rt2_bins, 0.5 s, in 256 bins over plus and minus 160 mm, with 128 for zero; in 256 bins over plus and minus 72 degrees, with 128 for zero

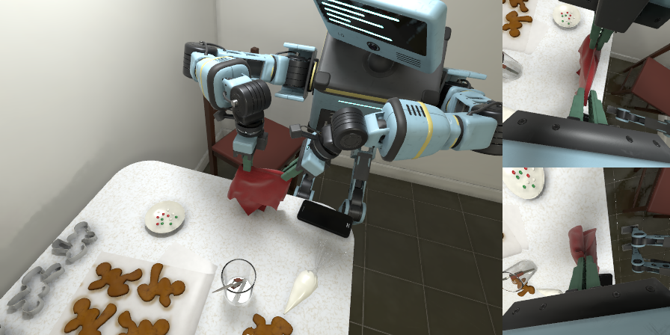R 496 -285 177, 0 0 -100, -100 -2 0, 3. L 496 -176 181, 1 -54 -84, -100 -1 0, 10. Camera 1030 -127 722, -68 -19 -70, -30 95 4

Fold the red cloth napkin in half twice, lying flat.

0 129 128 124 128 129 128 254 129 128 124 128 128 128 240
